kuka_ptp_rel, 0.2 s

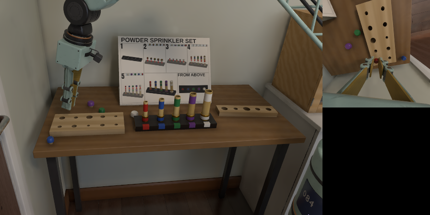R joints 24 46 81 2 39 -6, 927 -398 891, 23 -8 -97, 35 94 1, 17. Torso joints 20. Base. Camera 766 509 1368, -18 -86 -48, -98 17 6

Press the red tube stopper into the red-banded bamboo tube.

PTP_REL {A1 -0.07, A2 -2.77, A3 5.12, A4 -2.61, A5 -2.56, A6 9.74}
GRIP(0.0)
